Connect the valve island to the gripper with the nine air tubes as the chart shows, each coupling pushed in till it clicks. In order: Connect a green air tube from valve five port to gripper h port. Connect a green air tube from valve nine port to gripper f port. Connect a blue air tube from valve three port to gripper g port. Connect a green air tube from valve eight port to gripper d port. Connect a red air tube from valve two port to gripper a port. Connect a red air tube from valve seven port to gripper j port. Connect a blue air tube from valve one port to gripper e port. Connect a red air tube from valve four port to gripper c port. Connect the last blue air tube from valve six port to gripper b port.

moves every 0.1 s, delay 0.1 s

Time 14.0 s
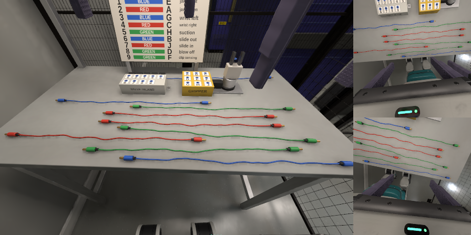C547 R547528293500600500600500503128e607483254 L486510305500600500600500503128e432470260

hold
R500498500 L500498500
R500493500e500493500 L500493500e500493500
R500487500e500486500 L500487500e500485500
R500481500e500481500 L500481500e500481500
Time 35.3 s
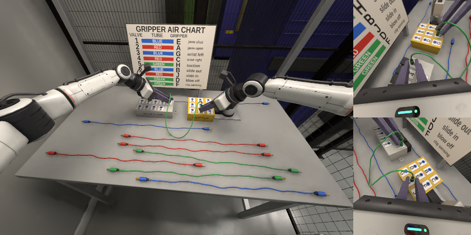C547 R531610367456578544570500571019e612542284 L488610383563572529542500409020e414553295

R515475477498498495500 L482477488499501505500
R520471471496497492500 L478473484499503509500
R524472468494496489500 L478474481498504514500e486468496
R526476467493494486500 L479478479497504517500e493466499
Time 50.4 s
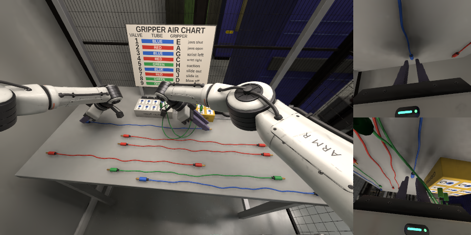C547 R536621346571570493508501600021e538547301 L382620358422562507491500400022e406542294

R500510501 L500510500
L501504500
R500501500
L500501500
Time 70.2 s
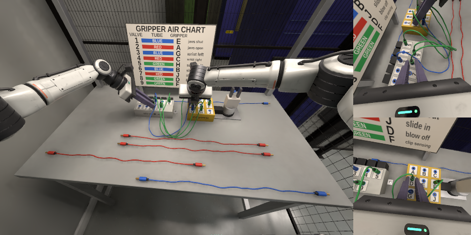C547 R520610378506585553600498492019e576532303 L469609373560578517526500404020e403548292

R503474485497497497500 L486476494499501504500e492481498
R505467480494494496500 L481468492499502507500e490472496
R508466478491492493500 L480467490499502510500
R511470479489491491500 L481471490499502513500
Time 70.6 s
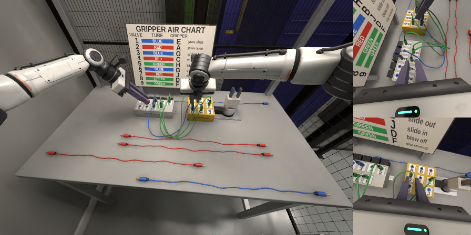C547 R521602373506586551600495495019e580526301 L464602372557581516526501403020e400541290

R512473480488490490500e501479495 L483474490499503514500
R515476480488490490500 L484478489498503514500
R517479481488490490500 L487480489498502514500
R520481481488490490500 L487482489498502514500
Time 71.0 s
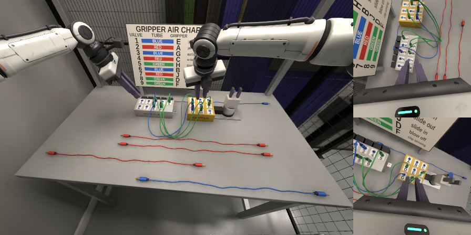C547 R527588363513593536597481514019e581517299 L455588366539591513521504402020e399529289

R522483481488490490500 L488484488498503514500
R523485481489490490505 L489486487499503514505
R524488481489490490500 L490488488499503514500
R525490481488489490500 L491490487498502514500
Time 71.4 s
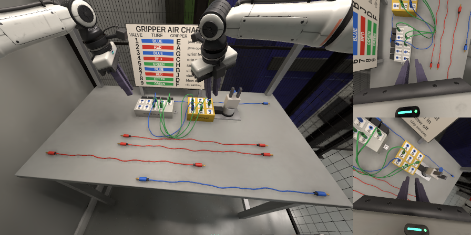C547 R536580354522595522590471533019e583513297 L449581361519598510516507402020e401521289

R526493482488489490500e503493496 L492492487498502514500
R527495483488490490500 L492494487499503514500
R527496483488490490500 L493497487499503514500
R528498483489490490500 L493498487498502514500e510488501
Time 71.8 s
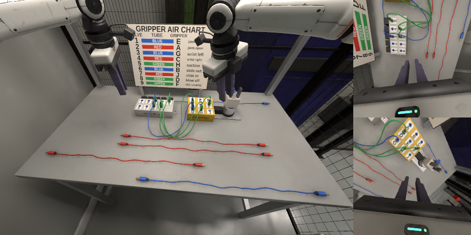C547 R548576346534594510578467553024e585510295 L445577355498600508511508401020e404515289

R528501483489490490500e504491495 L494501487498502514500e511489502
R528503484488490490500e502490495 L495502487499503514500e511492502
R528504485488490490500e502493496 L495505487498503514500e512495503
R528506486489490490500e501493496 L496507488498502514500
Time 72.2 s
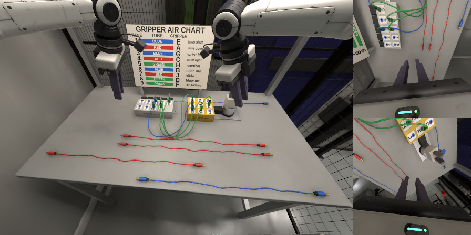C547 R560577339547588500563467571024e588508293 L443577350477597506506508400025e408511289

R527509486489490490500e501496497 L497509488499502514500
R526511486488490490500e502502500 L497510489499503514500
R525513487488490490500 L497512489498502513500
R525515488489490490500 L498516490498502513500
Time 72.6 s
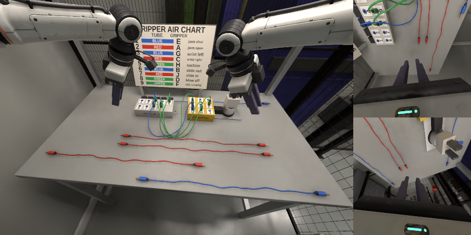C547 R573580332560580494546473585024e589506292 L441580344456590506500507400025e414510292

R523518489489489491500 L498518490499503514500
R522520490488489491500 L498519490499503514500
R520521491489490490500 L498521491499502514500
R518524492489490490500 L499524493499502514500
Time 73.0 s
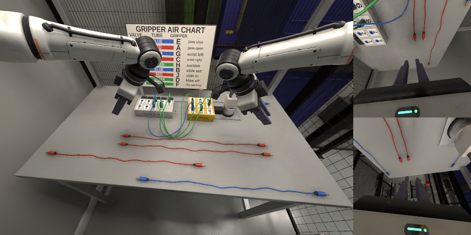C547 R583588327572569491527483595024e590511293 L440588340439579506495504400025e422513295

R516528493489490491500e491515509 L500528494499502513500
R514532494490491492500e491520510 L500532494499502511500
R512537495493493494500e496528509 L500537495499502508500
R509539496496496496500 L500539496499501505500
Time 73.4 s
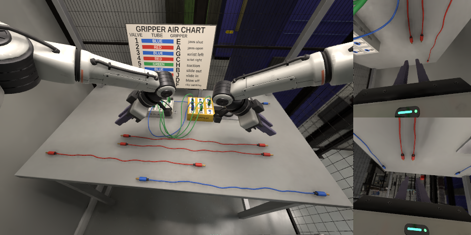C547 R590598324581558492513495599024e587519297 L440599337426567507492501400025e432522299

R506532497 L500532498e511520503
R503521499 L500521499
R501510499 L500510499
hold
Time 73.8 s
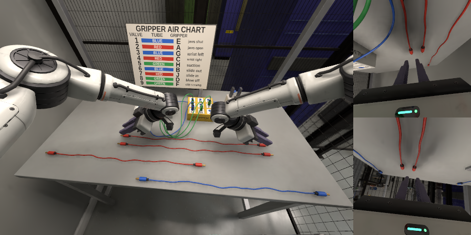C547 R593613323585552493508500600024e585529300 L439613336421561507491500400025e437531300

hold
hold
R500506501500500501497 L500505500500500501497
R501512502 L501511499
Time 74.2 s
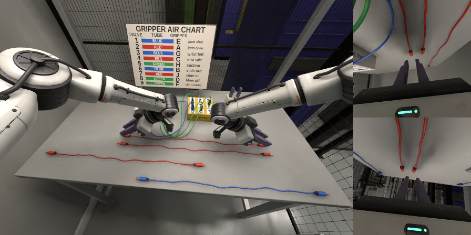C547 R594615323585553494508500600024e586529300 L440615336422562507491500400025e437532301

R501516502 L501516499500499500500
R500518501 L500517500
R500514500 L500514500
R500509500 L500510500
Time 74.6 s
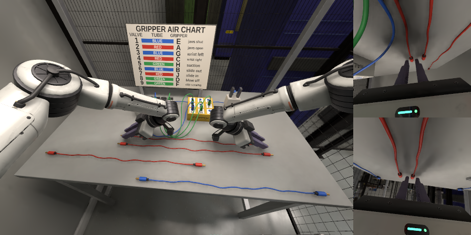C547 R594621323584553493508500600023e584534301 L440621335421561506492500400022e439537301

R500505500
hold
hold
R500501500500500501478 L500500500500500500478
hold
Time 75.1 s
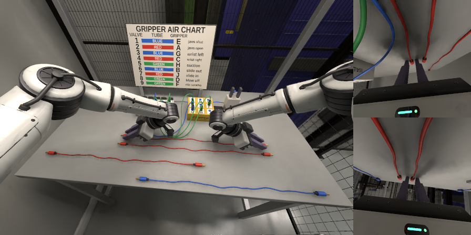C547 R594623323584553493508500600021e584535301 L440623335421561506492500400022e440538301

hold
hold
hold
hold
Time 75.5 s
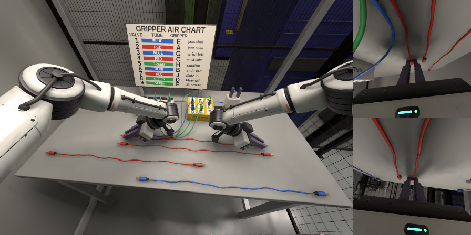C547 R594623323584554493508500600012e584535301 L440623335421561506492500400013e440538301

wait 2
R499497501 L501495501501500499500
R497491502502502502500 L501488502501499498500
R494484505505505504500 L502481504501498495500
R492481507507507506500e507482496 L502477506502497491500e484476498
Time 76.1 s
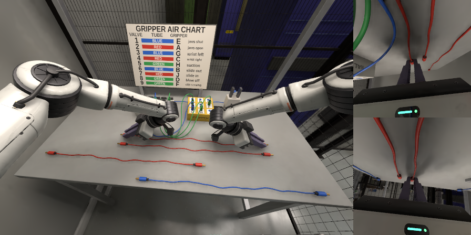C547 R593621324583555493509499600012e585534300 L440621336422563507492501400013e438536301

R490480510509509508500 L503478507503496488500
R487481511511510509500 L504481508503495487500
R485482513511510509500 L504484510503495487500
R484482515511510509500 L504484511504495487500
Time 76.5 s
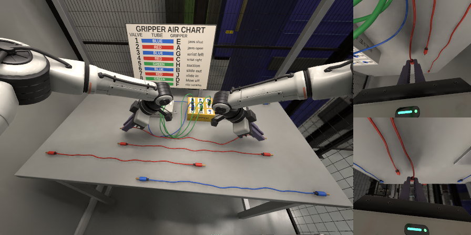C547 R589613328575565491523487597012e588526298 L441612339433574505499506400013e430527300

R482481517511510509500 L505485513504496487500
R481480518511510510500 L506486514504496487500
R479481519511510510500 L506486515503495487500
R478481521511510509500 L506487515503495487500
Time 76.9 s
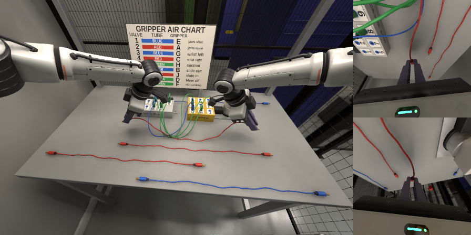C547 R582606334565575492538477590012e590522297 L443606344447585506506511401013e421522297

R476482522511510509500e494490500 L506488516504496487500
R475483522512510510500e494490500 L507489517504496487500
R474483523512510510500 L507490518504495487500
R474484524511510509500 L508491518504495486500
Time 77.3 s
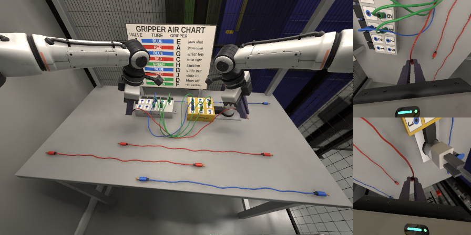C547 R570597345551586498557468576012e588518296 L446599352467594508517514402013e416521295

R474485524511510509500 L507492518504496486500
R473486524511510510500 L507493518504496487500e492500497
R473487524511510510500 L508494519504495487500
R474488525512510509500 L508494519504495487500
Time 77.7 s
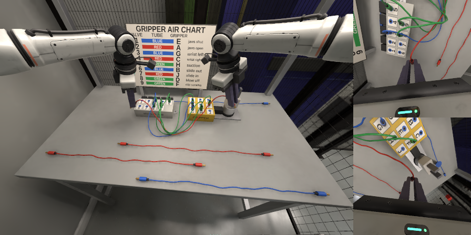C547 R558590355538592506573467560012e584516298 L450596360486598511527515405013e412522294

R474490525512510509500 L507496518504496487500
R474492524511510510500e491497502 L507497518504496486500
R474494523511510510500 L507498518504495486500
R475495523512510510500 L507499517504495487500
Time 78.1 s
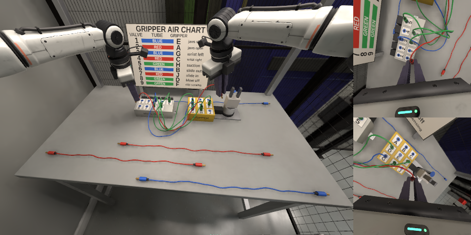C547 R548585365527595515584469544012e579516299 L453594367503599516535514407013e409525294

R476498522512510510500 L507501516504496487500
R477500521512510510500 L507502516504496487500
R478503519512510509500 L506503515504495487500
R479505518511510509500 L506504514504495486500
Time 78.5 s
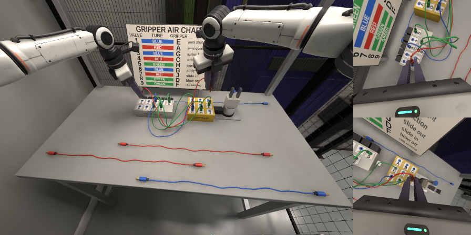C547 R536584376515594530595478522012e576517300 L456594375524594523545510411013e405530293

R481508517511510510500 L505505513504495486500
R483512516511510510500e500505501 L505506512504496487500
R484516515511509509500 L505508511504496487500
R485521513510509508500 L504511510503496488500
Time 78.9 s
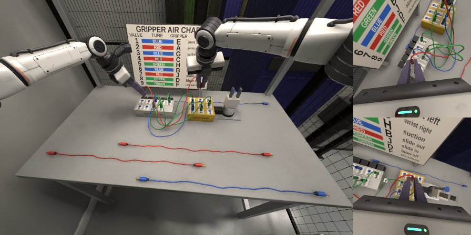C547 R527588383508590544599489504012e575520301 L459596381540586530553505415013e402537291

R488529510508507507500 L503514509502496491500
R490533508505504505500 L502516507502498494500
R494528506503502502500 L502513504e501505500
R497519503 L501509502e503501502
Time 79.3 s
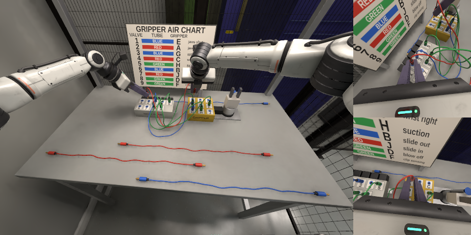C547 R522598388505585553600499493012e573527303 L460601385550579535557500418013e400544290

R499509501 L500504501
R500503500
hold
hold
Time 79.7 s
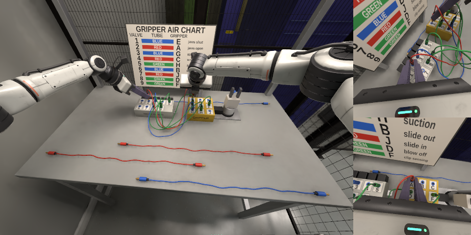C547 R521605389505584554600500492012e571530304 L460605386551578536557500418013e401545291

R502502500 L500501499
R502505500 L500504499
R501507500 L500507500
R501509500 L500509501
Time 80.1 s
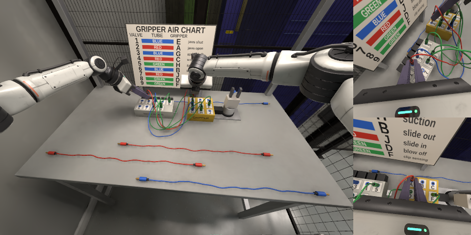C547 R521606389505584554600500492012e571530304 L460606385551578536557500418013e401545291

R500512499 L500512500
R500517498e498504500 L500516499
R500522498 L499520499
R500524498 L499521499
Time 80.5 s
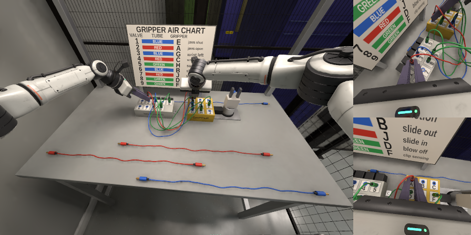C547 R521609390505583556600500491012e571531304 L460609386551577537558501418013e401548291

R500524498 L499522499
L499520499
R501513498 L499511499
R501508498 L500505499
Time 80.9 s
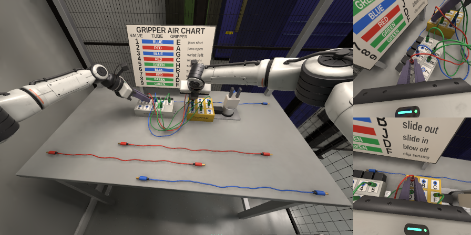C547 R521611391505582557600500491012e570532305 L460610387553576538558501418013e401549291

R501505498 L500502499497500502500
R501503498 L500499499
R501502498
hold
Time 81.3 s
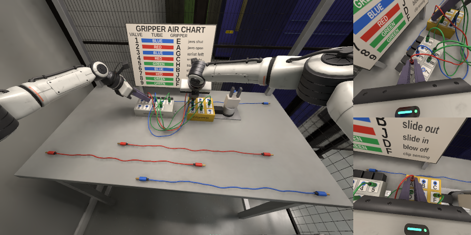C547 R521610390505583555600500492012e571532304 L460610386551578537558500418013e401548290

hold
R500502498499500500510 L500499499500500500510
R500502498499500500507 L500499499500500500507
hold
